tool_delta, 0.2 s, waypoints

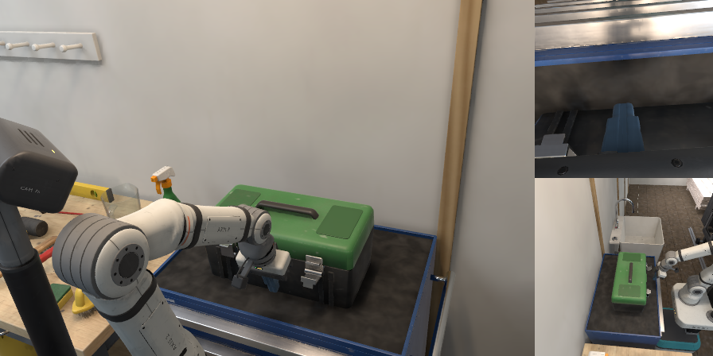R -47 747 863, 14 95 27, -91 1 42, 0. Camera 835, -4 47 88, 100 8 0

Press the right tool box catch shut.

R502451518508498501501
